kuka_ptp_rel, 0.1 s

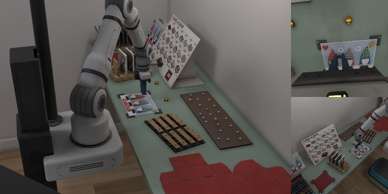R joints -52 40 106 -1 34 52, 389 411 47, 1 0 -100, 0 -100 0, 12. Torso joints 481. Base. Camera -109 -1360 1035, 24 84 -48, 96 -28 0

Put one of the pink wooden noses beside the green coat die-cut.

PTP_REL {A1 -1.42, A2 0.32, A3 -0.20, A4 -0.02, A5 -0.11, A6 1.43}
GRIP(10.4)
